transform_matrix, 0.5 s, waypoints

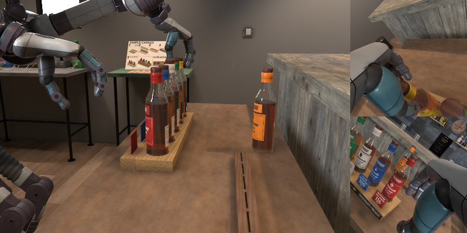R 539 -520 198, 33 8 -94, 91 24 34, 60, tips 21 18 153, 30 98 155, 6 98 155. L 770 -60 229, 1 -1 -100, -77 -64 -1, 49, tips 21 -24 153, 30 -94 154, 6 -93 154. Camera 765 -1247 335, -1 97 -25, 100 1 0
right matrix: -0.255 0.910 0.328 0.539 0.967 0.241 0.084 -0.520 -0.003 0.339 -0.941 0.198; gripper: 0.060; thumb: 0.021 0.018 0.153; index: 0.030 0.098 0.155; middle: 0.006 0.098 0.155
left matrix: 0.636 -0.772 0.012 0.770 -0.772 -0.636 -0.006 -0.060 0.012 -0.005 -1.000 0.229; gripper: 0.049; thumb: 0.021 -0.024 0.153; index: 0.030 -0.094 0.154; middle: 0.006 -0.093 0.154

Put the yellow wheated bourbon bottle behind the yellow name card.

right index: 0.030 0.099 0.155
left matrix: 0.636 -0.772 0.012 0.771 -0.772 -0.636 -0.006 -0.060 0.012 -0.005 -1.000 0.229; gripper: 0.061; thumb: 0.021 -0.018 0.153; index: 0.030 -0.098 0.154; middle: 0.006 -0.099 0.154
